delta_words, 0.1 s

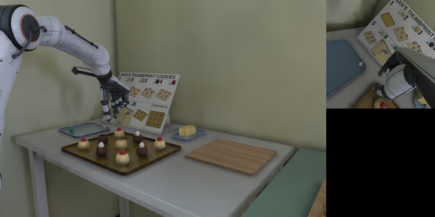R -232 254 1150, 0 100 -1, 35 1 94, 16, tips 21 40 177, 21 93 178, 9 62 102, -14 57 92, -30 56 82. Base. Camera 343, 0 19 98, 100 1 0

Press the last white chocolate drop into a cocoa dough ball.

R left 34 down 3 away 38 cw 1 close 1t500500500i500499500m500500502r500500502l501500502 B500500500
